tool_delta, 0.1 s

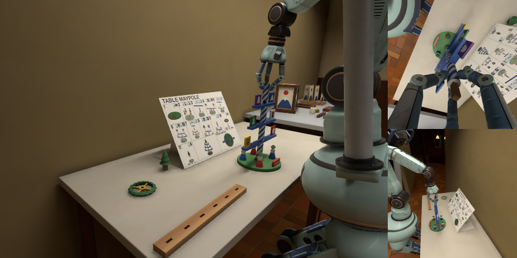R 285 72 914, -10 99 6, -77 -11 63, 19, tips 0 -17 146, 16 9 146, -14 8 146. Base. Camera 393, 1 26 96, 100 -2 0

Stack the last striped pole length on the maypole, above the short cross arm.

R500499506500500500485t500511495i487492493m511494495
